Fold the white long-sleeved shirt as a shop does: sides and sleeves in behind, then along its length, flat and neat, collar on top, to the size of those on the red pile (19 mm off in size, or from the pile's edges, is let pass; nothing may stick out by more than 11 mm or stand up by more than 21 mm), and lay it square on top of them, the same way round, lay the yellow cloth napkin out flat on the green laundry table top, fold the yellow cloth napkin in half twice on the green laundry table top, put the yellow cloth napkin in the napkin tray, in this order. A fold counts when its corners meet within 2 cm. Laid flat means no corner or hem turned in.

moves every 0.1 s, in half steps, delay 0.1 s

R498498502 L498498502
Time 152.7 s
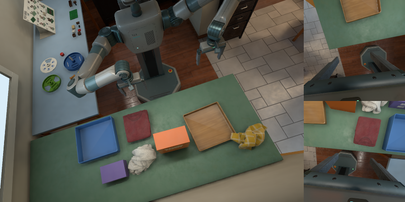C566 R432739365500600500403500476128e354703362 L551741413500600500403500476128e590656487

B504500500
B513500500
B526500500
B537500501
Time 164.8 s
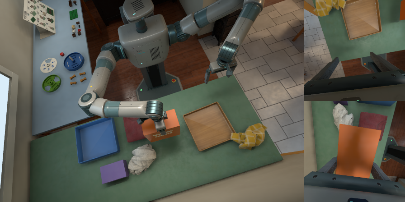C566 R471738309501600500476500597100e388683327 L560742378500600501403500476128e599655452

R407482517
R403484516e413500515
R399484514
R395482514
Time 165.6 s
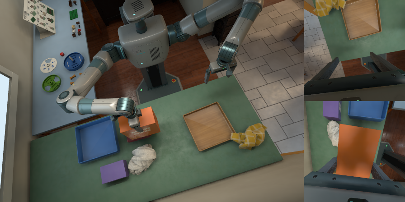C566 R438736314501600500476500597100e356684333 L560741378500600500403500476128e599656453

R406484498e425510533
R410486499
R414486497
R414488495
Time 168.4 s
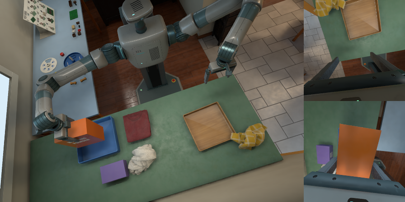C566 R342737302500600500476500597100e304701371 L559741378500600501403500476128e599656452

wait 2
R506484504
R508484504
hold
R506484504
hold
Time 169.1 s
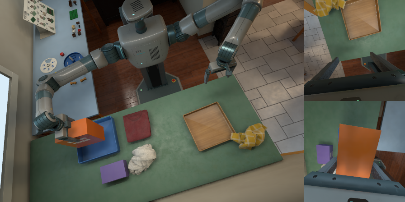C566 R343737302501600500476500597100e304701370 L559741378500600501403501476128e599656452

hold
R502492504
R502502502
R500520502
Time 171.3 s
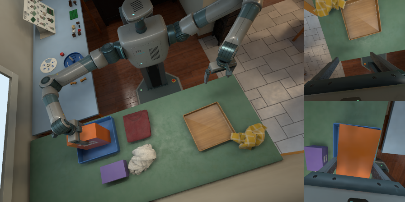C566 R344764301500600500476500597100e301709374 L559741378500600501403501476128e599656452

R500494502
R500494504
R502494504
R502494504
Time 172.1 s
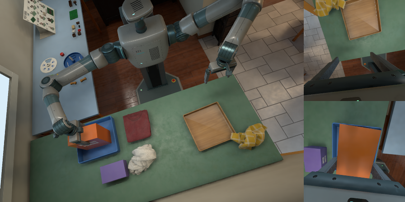C566 R343767301500600500476500597100e301710374 L560741378500600500403500476128e599656452

R500502502
R500506504
R502486502
hold
hold
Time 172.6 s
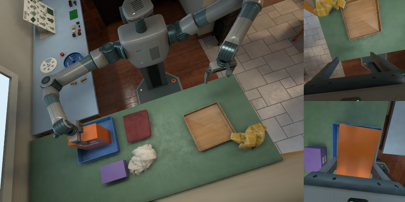C566 R343767301500600500476500597100e301710374 L560741378500600500403500476128e599656452

hold
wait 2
R502490504
R502492504
R502494504
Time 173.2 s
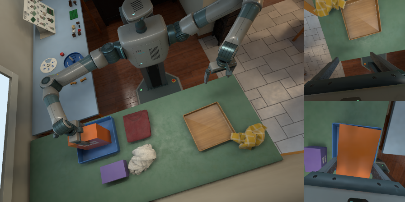C566 R343767301500600500476500597100e301710374 L560741378500600500403500476128e599656452

hold
hold
R502486502
hold
hold
hold
R502484504
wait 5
R504496504500500500528
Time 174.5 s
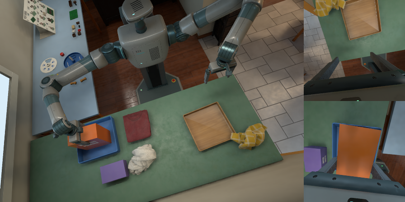C566 R343767301500600500476500597100e301710374 L559741378500600501403501476128e599656452

hold
R502500504
hold
hold
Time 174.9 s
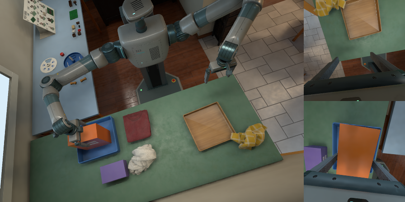C566 R344766301500600500476500597128e301710374 L560741379500600500403500476128e599656452

hold
hold
hold
hold
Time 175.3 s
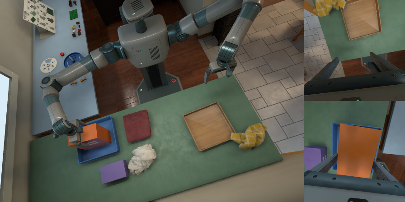C566 R343767301500600500476500597128e301710374 L560741378500600500403500476128e599656452

hold
R498500502
hold
hold
R500498502
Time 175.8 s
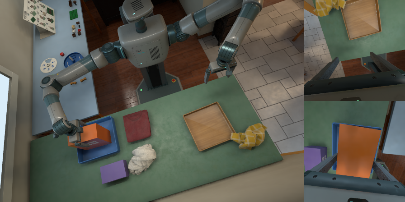C566 R343767301500600500476500597128e301710374 L560741378500600500403500476128e599656452

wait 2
R502486502
R502470504
R504434502
R504404500
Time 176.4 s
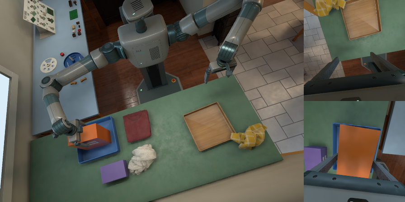C566 R343766301500600500476500597128e301710374 L560741378500600500403500476128e599656452

R504390500
R502396502
R506420504500494500500
R516446503500488500500
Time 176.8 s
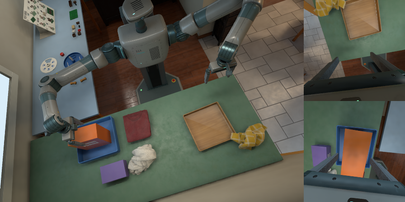C566 R344749301500600500476500597128e303706372 L560741378500600500403500476128e599656452

R538466495500478500500
R565476484500470500500e532478459
R591484475500466502500
R607488468500464502500
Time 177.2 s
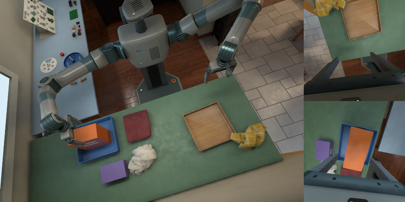C566 R349741300501600500465500594128e306703367 L560741378500600500403500476128e599656452

R622488461500464500500
R628490457500464500500
R626492461498464500500
R615496466498464500500e577482435
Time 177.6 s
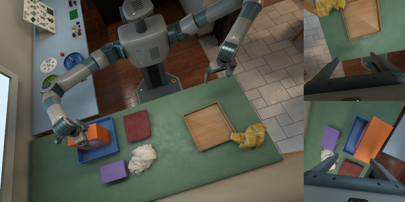C566 R369740293500600500445500584128e317699355 L560741378500600500403500476128e599655452

R597498470498464498500
R583500473500464498500
R577502475500464498500
R575506477498462500500
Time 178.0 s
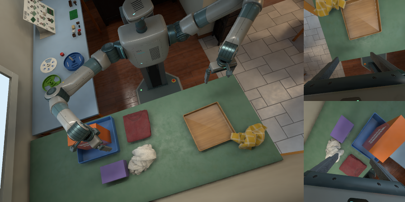C566 R387740287500600500428500570128e330696345 L560741378500600500403500476128e599656452

R575512475498462500500
R575516475498462500500
R573518477500462500500
R569520479500462500500
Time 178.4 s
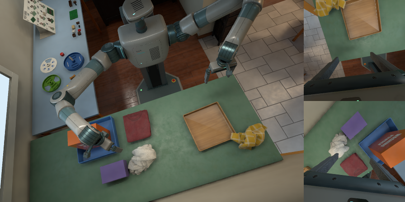C566 R401742282500600500414500552128e340696338 L560741378500600500403500476128e599656452

R565524478498462500500
R563528476498462500500
R561530478498462500500
R559532480500462500500
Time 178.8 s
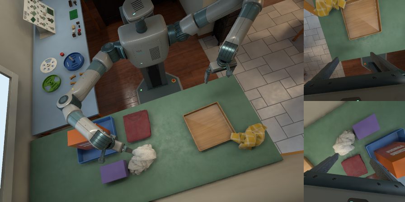C566 R413746278500600500405500530128e350698332 L560741378500600500403500476128e599656452

R555536482500462500500
R553538484498462498500e549514480
R549542484498464498500
R545542484498464500500
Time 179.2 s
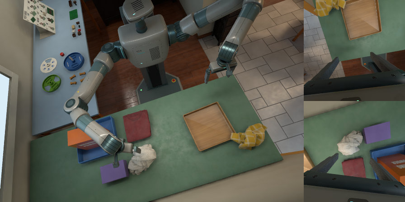C566 R423752274500600500400500507128e359700328 L560741378500600500403500476128e599656452

R541544484500464500500
R535546485500466500500
R526538491498472500500
R516528495498480500500
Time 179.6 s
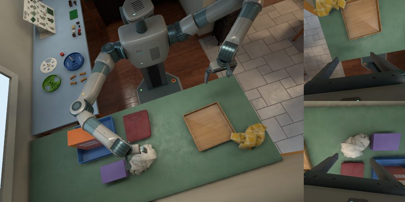C566 R431760271500600500401500486128e366704326 L560741378500600500403500476128e599656452

R508512498
hold
hold
hold
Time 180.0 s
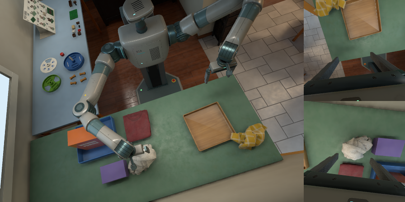C566 R433764270500600500403500477128e368706325 L560741378500600500403500476128e599656453

hold
hold
R496500502
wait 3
R496500502500504500500
R494500502500510500494
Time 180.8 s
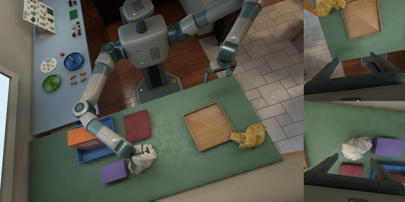C566 R433764270500600500403500477128e368706325 L560741378500600500403500476128e599656452

R490504500500520498500
R490506500500530498489
R490510500500536500500
R492510500500540500484
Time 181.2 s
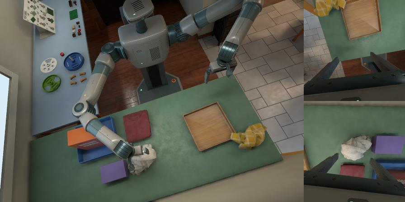C566 R432765270500600500401500487128e367706325 L560741378500600500403500476128e599656452

R490510500500540500500
R490510500500540500495
R488510500500540500500
R490510502500542500495
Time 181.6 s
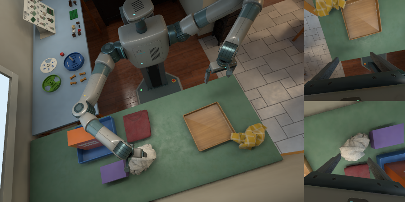C566 R430767269500600500401500511107e366708325 L560741378500600500403500476128e599656452

R488512502500542500500
R490512502500540500495
R488512500500540500500
R490512500500540500495
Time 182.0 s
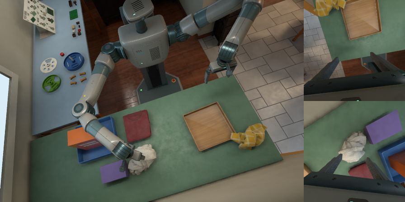C566 R428769269500600500407500536097e365709326 L560741378500600500403500476128e599656452

R490512498500542500500
R490510498500542500495
R488510500500542498500
R488510500498540498494
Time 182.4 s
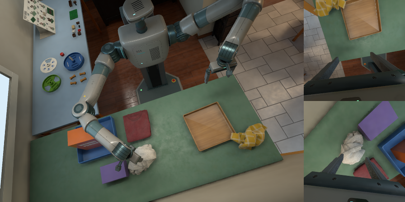C566 R427772269500600500419500558087e364710326 L560741378500600500403500476128e599656452

R488510502498540500500
R490508500500540500495
R488510500500540500500
R488510500500542500495
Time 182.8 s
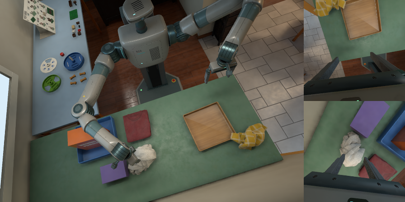C566 R425774268500600500435500576076e362711326 L560741378500600500403500476128e599656452

R488512502500542500500e498502500
R490512500500542500495
R490512500500540500500
R490512500500540500495
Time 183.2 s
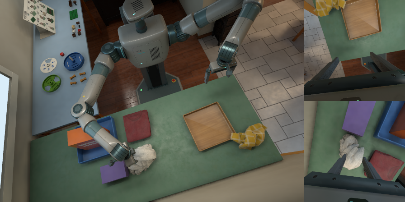C566 R423776268500600500457500590066e361711326 L560741378500600500403500476128e599655452

R490510500500540500500
R490510500500540500495
R490510498500540500500
R490510498500542498496
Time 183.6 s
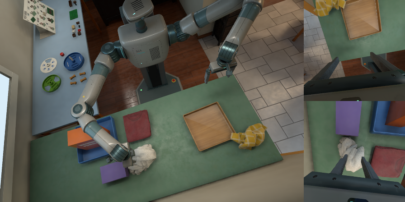C566 R422778268500600500480500598056e361713327 L560741378500600500403500476128e599655452

R490510498500540498500
R490508500500538500500
R492506502500530500500
R494504502498520500500
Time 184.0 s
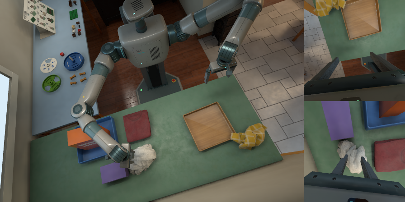C566 R420780267500600500504500600052e360714327 L560741378500600500403500476128e599655452

R496502502498512500500
R498500502500504500503
hold
R500498502500500500500
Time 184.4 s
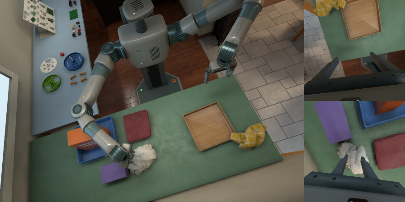C566 R420781267500600500514500599052e359714327 L560741378500600500403500476128e599655452

R500498502500500500495
hold
hold
hold
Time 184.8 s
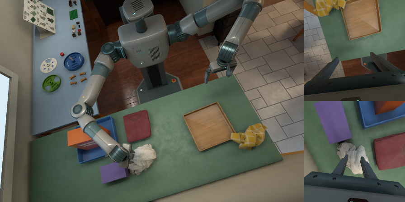C566 R420781267500600500514500599050e359714327 L560741378500600500403500476128e599655452

hold
R498504504
R498512504
R498526504500500500503
R500540502
R500548502498502500495
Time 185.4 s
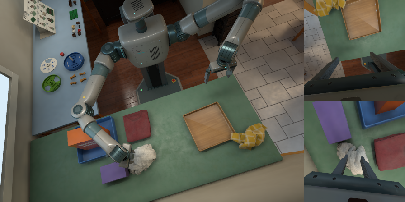C566 R420783267500600500514500599053e359715327 L560741378500600500403500476128e599655452

R500550502498502500493
R500550502
R502546502
R502536502
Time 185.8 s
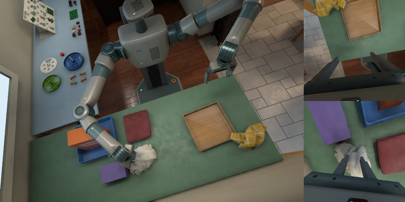C566 R420792267500600500515500599046e359720327 L560741378500600500403500476128e599655452

R502526502
hold
hold
R500500502
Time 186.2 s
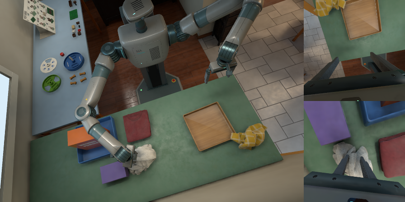C566 R421798267500600500515500599046e360723327 L560741378500600500403500476128e599655452

hold
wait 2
R498498502500500500490
R498498502500500500490
R498498502500500500490
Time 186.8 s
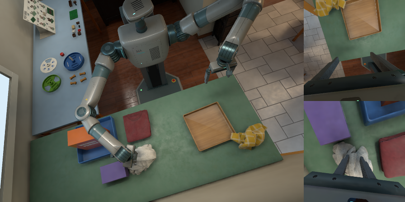C566 R421798267500600500515500599036e360723327 L560741378500600500403500476128e599655452

R500498502500500500492
hold
R500498502500500500503
R498498502500500500490
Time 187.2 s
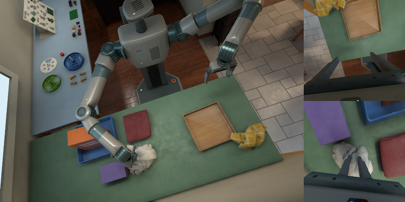C566 R421798267500600500515500599028e360723327 L560741378500600500403500476128e599655452

R498498502500500500490
R498498502500500500490
R498498502500500500495
hold
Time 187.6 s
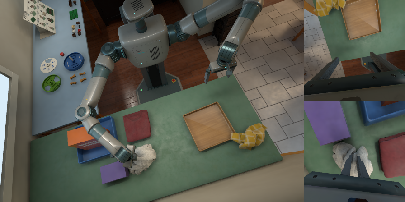C566 R421798267500600500515500599019e360723327 L560741378500600500403500476128e599655452

hold
R500498502500500498493
R500498502500500498493
hold
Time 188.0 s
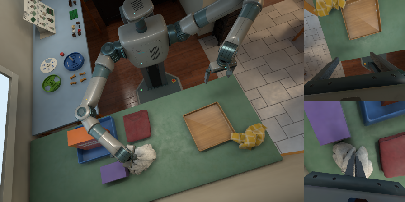C566 R421798267500600500515500599005e360723327 L560741378500600500403500476128e599655452

hold
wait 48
R498488502
R500476502
R502452504
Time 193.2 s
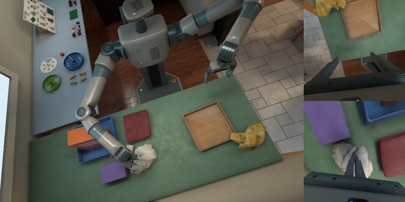C566 R421797267501600500515500599005e360723327 L560741378500600500403500476128e599655452

R506432506
R510416506
R514412507
R518410507
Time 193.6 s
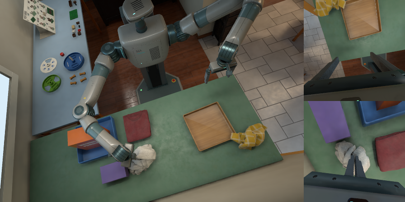C566 R422786268501600500515500599005e360718327 L560741378500600500403500476128e599655452

R520410507e522448495
R522410509
R522410509
R524408511
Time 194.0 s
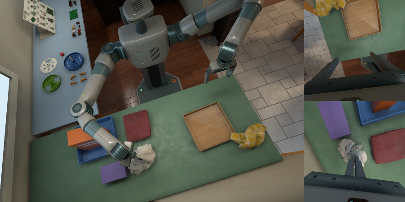C566 R426770269501600500515500599005e362709326 L560741378500600500403500476128e599656453

R526408513
R527410515
R527414515
R527416517
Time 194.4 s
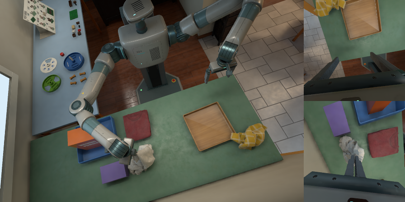C566 R430755271501600500515500599005e366701326 L560741378500600500403500476128e599656453

R525422519
R521438519
R513456515
R506476508
